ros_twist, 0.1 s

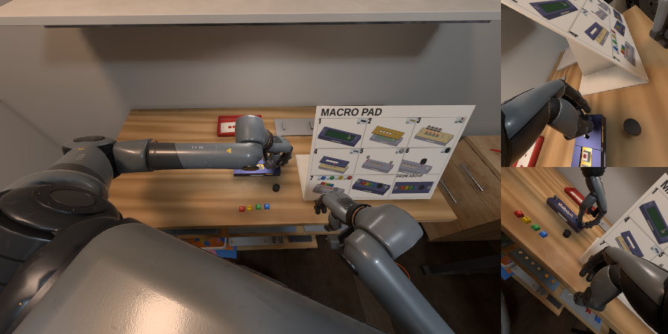R 370 -100 53, -5 -3 -100, 85 52 -5, 31, tips 17 23 123, 26 71 125, 6 71 125, -13 40 67. L 510 83 45, -1 0 -100, -80 60 0, 15, tips 17 -31 124, 25 -63 125, 6 -63 125, -13 -40 67. Head 22 56. Camera 116 27 595, 52 21 -83, 37 -93 0

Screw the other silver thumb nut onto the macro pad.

right_twist: {linear: {x: 0.000, y: 0.000, z: 0.000}, angular: {x: 0.00, y: 0.00, z: 0.00}}
right_gripper: {position: 0.031}
right_thumb: {thumb_x: 0.000, thumb_y: 0.000, thumb_z: 0.000}
right_index: {index_x: 0.000, index_y: 0.000, index_z: 0.000}
right_middle: {middle_x: 0.000, middle_y: 0.000, middle_z: 0.000}
right_ring: {ring_x: 0.000, ring_y: 0.000, ring_z: 0.000}
left_twist: {linear: {x: 0.001, y: 0.001, z: -0.007}, angular: {x: -0.03, y: -0.02, z: 1.69}}
left_gripper: {position: 0.016}
left_thumb: {thumb_x: 0.000, thumb_y: 0.000, thumb_z: 0.000}
left_index: {index_x: 0.000, index_y: 0.000, index_z: 0.000}
left_middle: {middle_x: 0.000, middle_y: 0.000, middle_z: 0.000}
left_ring: {ring_x: 0.000, ring_y: 0.000, ring_z: 0.000}
head: {pan: 0.00, tilt: 0.00}
